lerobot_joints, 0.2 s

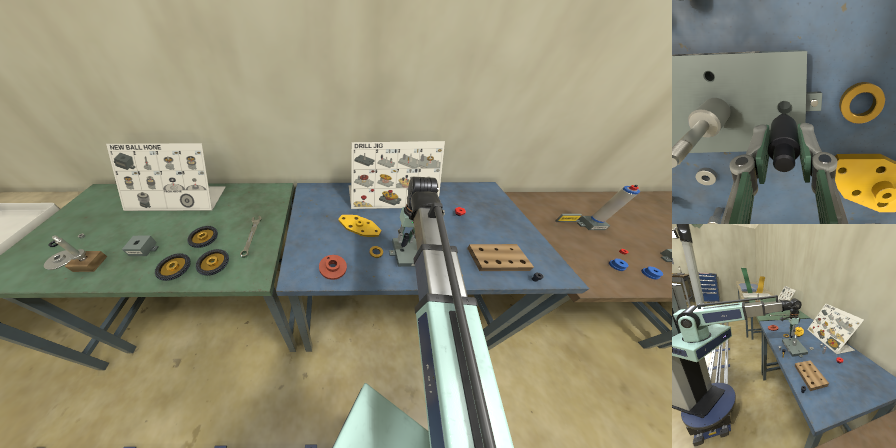R joints -28 99 100 100 0 -98 -7, 625 311 85, 0 0 -100, -57 82 0, 25. Torso joints 574. Base. Camera 22 215 717, 58 40 -71, 56 -83 0
{"j1.pos": -28.4, "j2.pos": 98.6, "j3.pos": 100.2, "j4.pos": 100.2, "j5.pos": 0.0, "j6.pos": -98.4, "j7.pos": -6.5, "grip.pos": 26, "t1.pos": 574.3, "forward.pos": 0.0, "left.pos": 0.0, "turn_left.pos": 0.0}

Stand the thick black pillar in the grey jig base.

{"j1.pos": -28.3, "j2.pos": 97.5, "j3.pos": 97.0, "j4.pos": 97.0, "j5.pos": 0.1, "j6.pos": -97.5, "j7.pos": -6.6, "grip.pos": 16, "t1.pos": 574.4, "forward.pos": 0.0, "left.pos": 0.0, "turn_left.pos": 0.0}
